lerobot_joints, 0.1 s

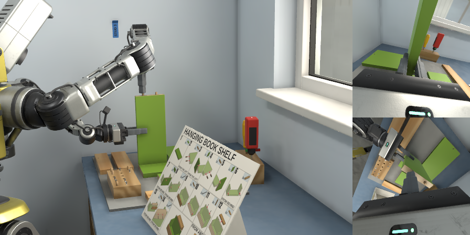R joints 121 34 -107 68 -67 99 -57, 523 -234 313, 3 1 -100, 100 -1 3, 0. L joints 89 -7 -124 77 -34 -44 -38, 522 -231 160, 62 -78 0, -78 -62 1, 18. Torso joints 356. Base. Camera -1061 -1140 613, 88 43 -22, 43 -90 -3
{"right_j1.pos": 120.9, "right_j2.pos": 34.0, "right_j3.pos": -106.6, "right_j4.pos": 68.1, "right_j5.pos": -67.2, "right_j6.pos": 99.3, "right_j7.pos": -56.7, "right_grip.pos": 0, "left_j1.pos": 89.4, "left_j2.pos": -7.5, "left_j3.pos": -124.4, "left_j4.pos": 77.2, "left_j5.pos": -34.2, "left_j6.pos": -44.2, "left_j7.pos": -37.8, "left_grip.pos": 16, "t1.pos": 356.3, "forward.pos": 0.0, "left.pos": 0.0, "turn_left.pos": 0.0}

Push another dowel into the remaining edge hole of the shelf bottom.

{"right_j1.pos": 118.5, "right_j2.pos": 34.3, "right_j3.pos": -107.7, "right_j4.pos": 68.7, "right_j5.pos": -67.6, "right_j6.pos": 97.8, "right_j7.pos": -56.9, "right_grip.pos": 0, "left_j1.pos": 89.5, "left_j2.pos": -7.4, "left_j3.pos": -124.2, "left_j4.pos": 77.1, "left_j5.pos": -34.0, "left_j6.pos": -43.5, "left_j7.pos": -37.4, "left_grip.pos": 0, "t1.pos": 354.4, "forward.pos": -0.1, "left.pos": 0.0, "turn_left.pos": 0.0}
